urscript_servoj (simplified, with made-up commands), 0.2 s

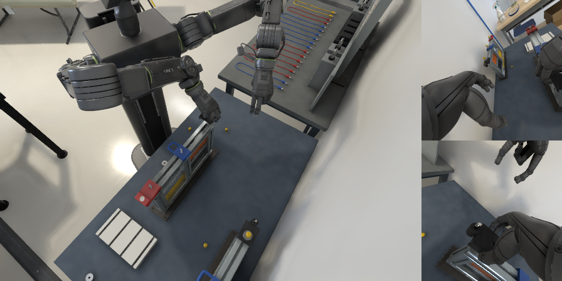R joints 124 0 -105 124 74 -69 110, 342 112 298, 0 0 -100, 94 34 0, 45, tips 13 10 105, 20 67 105, 5 67 105, -9 36 47, -18 35 43. L joints 140 70 -121 122 106 -59 9, 444 222 392, 0 0 -100, -76 65 0, 62, tips 13 -2 104, 20 -76 105, 5 -77 105, -8 -34 56, -18 -33 50. Torso joints 721. Base. Camera 747 -193 965, -40 32 -86, 59 81 2
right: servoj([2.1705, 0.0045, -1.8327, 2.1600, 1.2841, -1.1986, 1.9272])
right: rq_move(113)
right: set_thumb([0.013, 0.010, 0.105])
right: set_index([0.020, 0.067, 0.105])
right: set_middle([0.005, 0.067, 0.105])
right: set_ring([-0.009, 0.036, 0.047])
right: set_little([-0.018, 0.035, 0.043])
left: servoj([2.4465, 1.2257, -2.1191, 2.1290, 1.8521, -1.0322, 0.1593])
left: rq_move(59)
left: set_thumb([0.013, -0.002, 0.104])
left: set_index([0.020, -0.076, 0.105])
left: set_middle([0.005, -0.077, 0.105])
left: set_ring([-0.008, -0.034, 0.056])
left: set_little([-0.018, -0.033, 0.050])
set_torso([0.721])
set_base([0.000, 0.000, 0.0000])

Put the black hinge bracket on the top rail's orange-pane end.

right: servoj([2.1572, -0.0046, -1.8469, 2.1638, 1.2614, -1.1975, 1.9452])
right: rq_move(159)
right: set_thumb([0.014, 0.023, 0.103])
right: set_index([0.020, 0.060, 0.104])
right: set_middle([0.005, 0.063, 0.104])
right: set_ring([-0.009, 0.037, 0.046])
left: set_ring([-0.008, -0.033, 0.056])
set_base([0.000, 0.000, 0.0003])
